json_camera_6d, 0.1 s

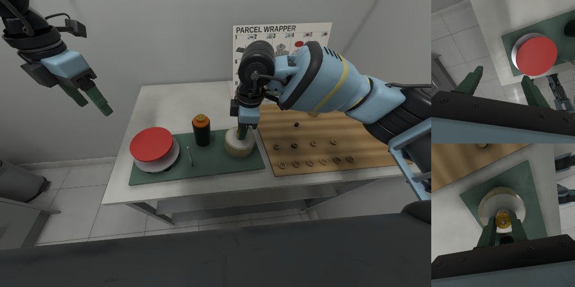R 84 -39 463, 0 59 81, -6 81 -59, 27. L -303 -95 357, 0 58 81, 92 33 -23, 76. Base. Head -5 54. Camera 458, 0 -58 -81
{"right": {"position": [0.084, -0.039, 0.463], "rotation": [0.998, 0.048, -0.033, -0.058, 0.808, -0.587], "gripper": 0.027}, "left": {"position": [-0.303, -0.095, 0.357], "rotation": [0.400, -0.743, 0.536, 0.917, 0.326, -0.232], "gripper": 0.076}, "base": [0.000, 0.000, 0.000], "head": [-0.080, 0.949]}

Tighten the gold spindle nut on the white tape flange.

{"right": {"position": [0.084, -0.040, 0.464], "rotation": [0.998, 0.057, -0.040, -0.069, 0.807, -0.586], "gripper": 0.017}, "left": {"position": [-0.304, -0.095, 0.357], "rotation": [0.400, -0.743, 0.537, 0.917, 0.326, -0.232], "gripper": 0.076}, "base": [0.000, 0.000, 0.000], "head": [-0.080, 0.949]}
